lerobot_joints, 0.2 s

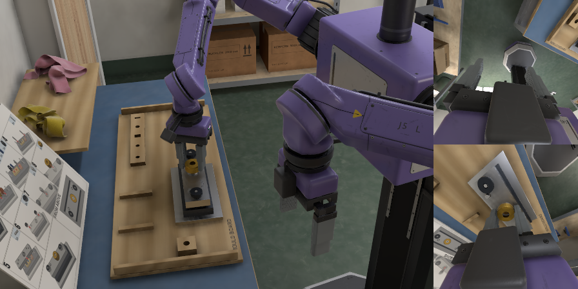R joints 126 38 47 114 -49 -74 -153, 453 -158 99, 0 0 -100, -81 59 0, 36. L joints 154 66 46 120 -24 -116 84, 401 286 269, 0 0 -100, 0 -100 0, 94. Torso joints 730. Base. Camera 707 806 837, -26 -78 -57, -94 35 -5
{"right_j1.pos": 126.0, "right_j2.pos": 37.7, "right_j3.pos": 46.7, "right_j4.pos": 113.7, "right_j5.pos": -49.4, "right_j6.pos": -74.1, "right_j7.pos": -152.9, "right_grip.pos": 39, "left_j1.pos": 154.2, "left_j2.pos": 66.4, "left_j3.pos": 46.3, "left_j4.pos": 119.8, "left_j5.pos": -24.0, "left_j6.pos": -115.8, "left_j7.pos": 83.7, "left_grip.pos": 100, "t1.pos": 729.6, "forward.pos": 0.0, "left.pos": 0.0, "turn_left.pos": 0.0}

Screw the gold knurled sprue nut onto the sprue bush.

{"right_j1.pos": 125.5, "right_j2.pos": 37.7, "right_j3.pos": 46.4, "right_j4.pos": 113.9, "right_j5.pos": -50.2, "right_j6.pos": -73.4, "right_j7.pos": -152.8, "right_grip.pos": 28, "left_j1.pos": 154.2, "left_j2.pos": 66.4, "left_j3.pos": 46.3, "left_j4.pos": 119.8, "left_j5.pos": -24.0, "left_j6.pos": -115.9, "left_j7.pos": 83.7, "left_grip.pos": 100, "t1.pos": 729.7, "forward.pos": 0.2, "left.pos": 0.1, "turn_left.pos": 0.0}
